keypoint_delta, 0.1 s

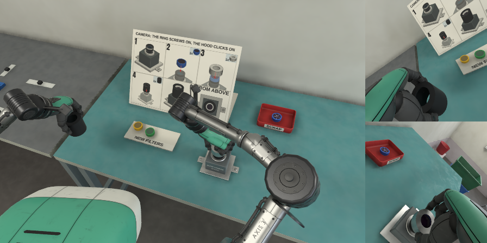R 72 734 500, 0 100 1, 98 0 -18, 27, tips 15 17 124, 15 73 125, 6 45 63, -10 43 56, -22 42 51. L -393 664 568, 0 100 0, -18 0 -98, 49, tips 15 -13 124, 23 -78 126, 6 -77 126, -10 -43 56, -22 -42 51. Camera 1636, -5 77 64, 100 6 0

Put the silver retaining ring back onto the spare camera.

R500500500515501498485501503t501509499i501491499m500500500r500500500l500500500 L500500500503500515498500486t504458487i498523495m500519494r500501500l500500500
